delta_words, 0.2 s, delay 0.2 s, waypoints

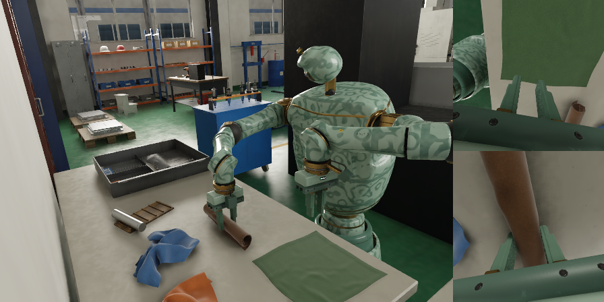R -33 539 844, 0 100 0, 86 0 52, 36. L 219 440 731, 0 100 0, -92 0 -40, 24. Base. Camera 570, -2 32 95, 100 7 0

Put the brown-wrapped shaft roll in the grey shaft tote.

R left 8 up 71 away 21 tipaway 0 close 36 L right 1 up 1 tipaway 0 B500500500
